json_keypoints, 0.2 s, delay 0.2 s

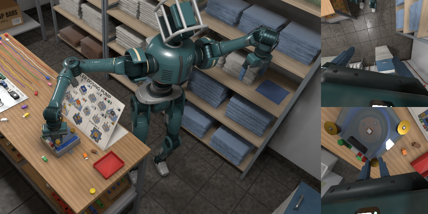R 183 -664 977, 0 -1 -100, 16 99 -1, 23. L 397 232 1390, 0 0 -100, 0 100 0, 110. Base. Camera 1124 -670 2206, -59 36 -72, 40 91 12
{"right": {"points": [182.2, -662.9, 1097.1, 179.0, -685.5, 977.3, 186.1, -642.6, 976.9]}, "left": {"points": [397.4, 232.5, 1510.1, 397.1, 297.4, 1390.1, 397.3, 167.4, 1390.2]}, "base": [0.0, 0.0, 0.000]}

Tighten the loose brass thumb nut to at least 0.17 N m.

{"right": {"points": [182.5, -663.4, 1096.4, 196.1, -690.4, 976.7, 170.5, -637.8, 976.2]}, "left": {"points": [397.5, 232.4, 1510.0, 397.2, 297.3, 1389.9, 397.4, 167.3, 1390.0]}, "base": [0.0, -0.1, 0.000]}
